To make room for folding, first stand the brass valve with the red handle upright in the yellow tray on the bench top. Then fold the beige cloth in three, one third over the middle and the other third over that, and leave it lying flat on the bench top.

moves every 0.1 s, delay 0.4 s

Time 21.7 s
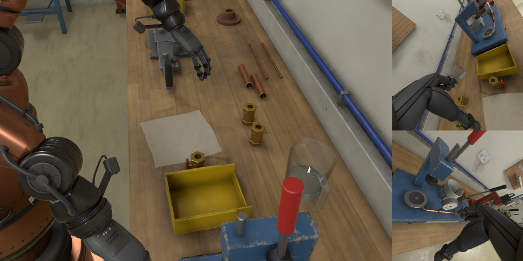C543 R475637315500600500581500441081t513490603i518589604m503590605r489590602e388554345 L494634452501600500420500559081t513510603i518411604m503411605r489410602e417540462

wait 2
Li501500500r500509501
Lm501500500r500536496
Li502500500m502500500r502554473
Lr502545457
Lr502523461
hold
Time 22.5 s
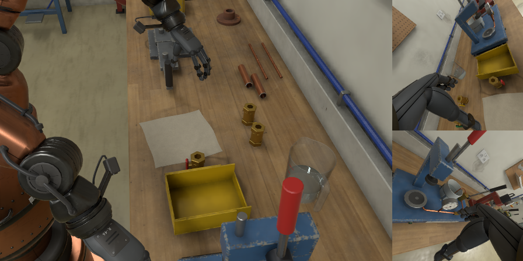C543 R475637315500600500581500441081t513490603i518589604m503590605r489590602e388554345 L494634452501600500420500559081t513510603i518411604m503411605r489411602e417540462

Lr500501493
Lt500499500i500501500m500501500r500499495
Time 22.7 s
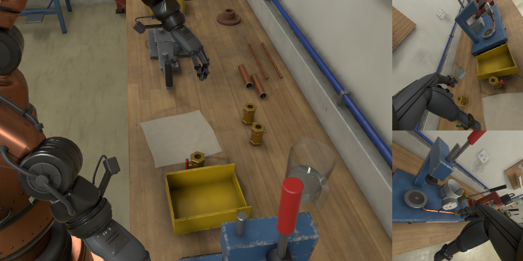C543 R475637315500600500581500441081t513490603i518589604m503590605r489590602e388554345 L494634452501600500420500559081t513510603i519411604m505411605r490456589e417540462

L500504496500501500500t500488501i500513501m500512500
L501512489500503500500
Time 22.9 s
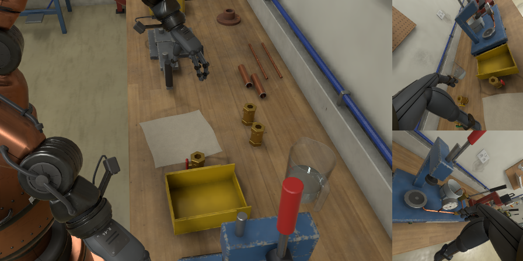C543 R475637315500600500581500441081t513490603i518589604m503590605r489590602e388554345 L494634452501600500420500559081t513510603i520411604m505411605r491467562e417540462

L503521481500505500500t500493501i500506501m500511500
L505529474500507500500t500495500i500503500
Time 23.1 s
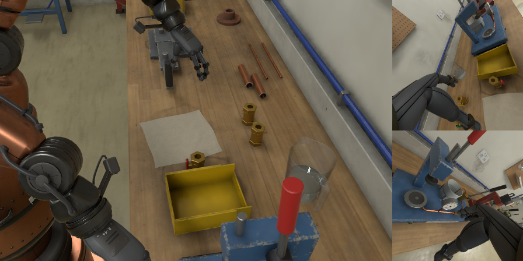C543 R475637315500600500581500441081t513490603i518589604m503590605r489590602e388554345 L494634452501600500420500559081t513511603i520411604m505411605r491467558e417540462

L505534469500508500500t500495500i500502500m500502500
L505535468500509500500t500486500i500507500m500504500r500500498
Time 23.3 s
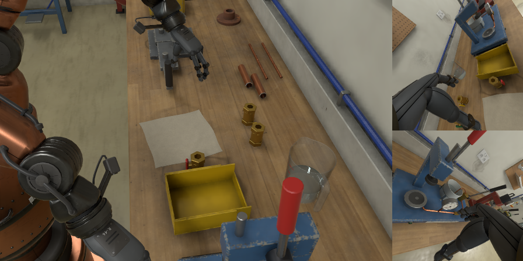C543 R475637315500600500581500441081t513490603i518589604m503590605r489590602e388554345 L494635451501600500420500560074t513505604i520418605m505417605r491466556e419541462

R499499500 L505536468500509500500t500496500i500501500m500503500r501500500
L505537469500508500500t500502500m501500500r500500501
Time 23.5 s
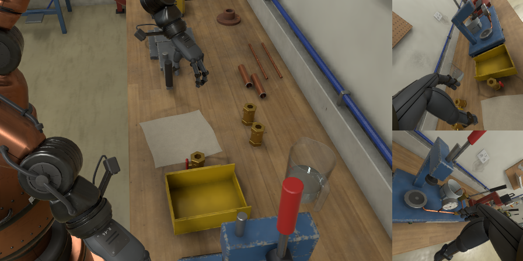C543 R475637315500600500581500441081t513490603i518589604m503590605r489590602e388554345 L495641446500600500423500564065t513500605i520422606m505423605r491466555e424544463

L504537472500508500500m500498500r500500501
L503536476499508500500
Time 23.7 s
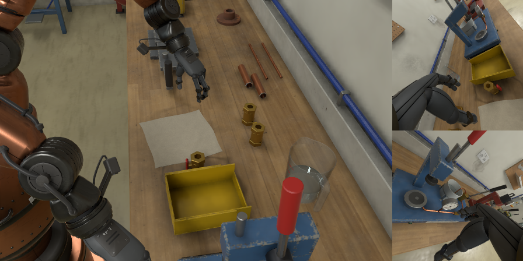C543 R475637315500600500581500441081t513490603i518589604m503590605r489590602e388554345 L496649439500600500427500569060t513497604i520424606m505424605r491466555e430549463

L503530483499507499500t500502500
L502522490500505499500
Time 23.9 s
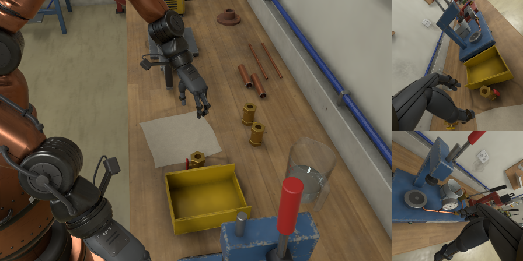C543 R475637315500600500581500441081t513490603i518589604m503590605r489590602e388554345 L498657432500600501432500574052t513491605i520426606m505426605r492466555e436555464

L501512495
L500504498500501500500
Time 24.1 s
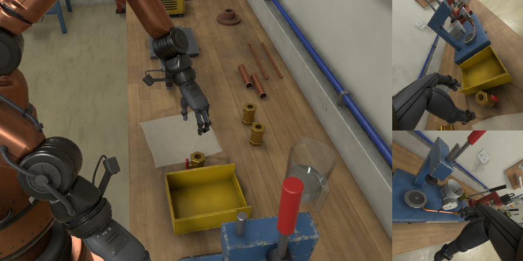C543 R475637315500600500581500441081t513490603i518589604m503590605r489590602e388554345 L498663427500600501436499577057t513495605i520425606m506425605r492466555e439558464

L499500500
hold
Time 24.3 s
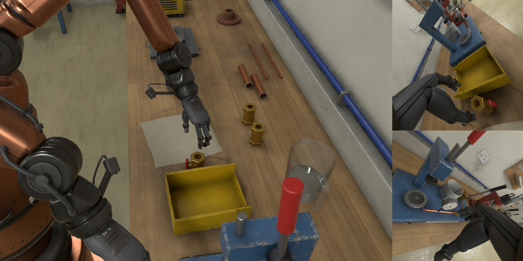C543 R475637315500600500581500441081t513490603i518589604m503590605r489590602e388554345 L499672423500600500441500581059t513496605i520425606m505424605r491466555e445566466

hold
hold
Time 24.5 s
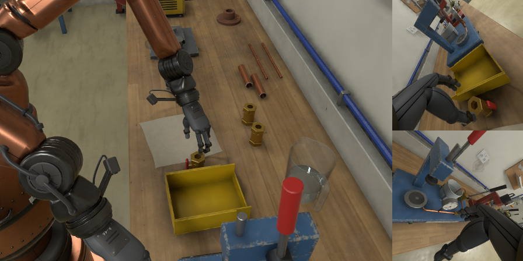C543 R475637315500600500581500441081t513490603i518589604m503590605r489590602e388554345 L500674422500600500442500581060t512497605i520425606m505424605r491466555e446568466

L502508501t500499500m500501500
L503518502t500491500i500503500m500505500r500500499
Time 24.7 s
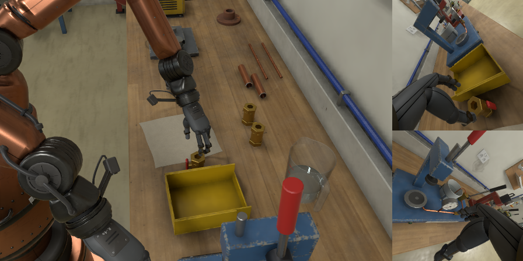C543 R475637315500600500581500441081t513490603i518589604m503590605r489590602e388554345 L499674422500600500442500582060t512497605i520425606m505424605r491466555e446568466

L503523503t500496500m500504500r500500501
L503524503t501488500i500506500m500506500r500500499
